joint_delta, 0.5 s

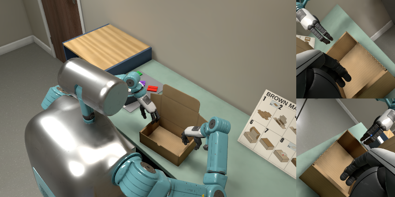R joints 49 30 -36 95 80 -91 -55, 463 -130 115, 5 1 -100, -13 99 0, 35, tips 15 22 124, 21 72 125, 4 73 125. L joints 51 42 -49 110 78 -73 -30, 434 122 115, 5 1 -100, -14 99 0, 36, tips 15 -21 125, 21 -73 125, 4 -73 125. Torso joints 347. Base. Camera -238 -596 1146, 50 54 -67, 73 -68 0

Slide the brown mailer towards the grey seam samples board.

R501500499499499499498499t500500500i500500500m500499500 L480552515519534508467501t500500500i500500501m500500500 B500500500
